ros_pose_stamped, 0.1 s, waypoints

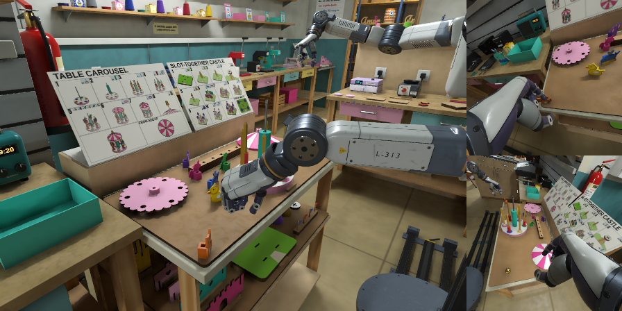R 651 -161 363, -32 20 -92, 51 86 1, 21, tips 15 22 124, 15 72 125, 6 43 74, -10 41 66, -21 39 59. L 406 644 135, 16 -19 -97, -85 -52 -4, 21, tips 15 -21 124, 16 -72 125, 6 -43 74, -10 -40 66, -22 -39 59. Base. Camera 103 1052 471, 57 -72 -39, -78 -62 0
right_pose: {position: {x: 0.6515, y: -0.1610, z: 0.3629}, orientation: {x: -0.256, y: -0.947, z: -0.057, w: 0.187}}
right_gripper: {position: 0.0212}
right_thumb: {thumb_x: 0.0153, thumb_y: 0.0216, thumb_z: 0.1242}
right_index: {index_x: 0.0154, index_y: 0.0721, index_z: 0.1253}
right_middle: {middle_x: 0.0059, middle_y: 0.0435, middle_z: 0.0740}
right_ring: {ring_x: -0.0101, ring_y: 0.0408, ring_z: 0.0659}
right_little: {little_x: -0.0211, little_y: 0.0390, little_z: 0.0593}
left_pose: {position: {x: 0.4060, y: 0.6435, z: 0.1352}, orientation: {x: 0.864, y: -0.489, z: 0.115, w: 0.042}}
left_gripper: {position: 0.0214}
left_thumb: {thumb_x: 0.0147, thumb_y: -0.0214, thumb_z: 0.1243}
left_index: {index_x: 0.0155, index_y: -0.0722, index_z: 0.1253}
left_middle: {middle_x: 0.0061, middle_y: -0.0433, middle_z: 0.0742}
left_ring: {ring_x: -0.0101, ring_y: -0.0403, ring_z: 0.0659}
left_little: {little_x: -0.0216, little_y: -0.0391, little_z: 0.0591}
base: {forward: 0.0000, left: 0.0000, turn_left: 0.000}

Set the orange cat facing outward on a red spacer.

right_pose: {position: {x: 0.6519, y: -0.1610, z: 0.3627}, orientation: {x: -0.255, y: -0.946, z: -0.060, w: 0.191}}
right_gripper: {position: 0.0211}
right_thumb: {thumb_x: 0.0152, thumb_y: 0.0212, thumb_z: 0.1243}
right_index: {index_x: 0.0153, index_y: 0.0719, index_z: 0.1251}
right_middle: {middle_x: 0.0057, middle_y: 0.0439, middle_z: 0.0738}
right_ring: {ring_x: -0.0102, ring_y: 0.0408, ring_z: 0.0656}
right_little: {little_x: -0.0216, little_y: 0.0391, little_z: 0.0588}
left_pose: {position: {x: 0.4365, y: 0.7094, z: 0.1222}, orientation: {x: 0.888, y: -0.449, z: 0.096, w: 0.016}}
left_thumb: {thumb_x: 0.0146, thumb_y: -0.0215, thumb_z: 0.1243}
left_index: {index_x: 0.0154, index_y: -0.0720, index_z: 0.1252}
left_middle: {middle_x: 0.0066, middle_y: -0.0431, middle_z: 0.0742}
left_ring: {ring_x: -0.0101, ring_y: -0.0404, ring_z: 0.0660}
left_little: {little_x: -0.0213, little_y: -0.0390, little_z: 0.0588}
base: {forward: 0.0000, left: -0.0006, turn_left: -0.001}
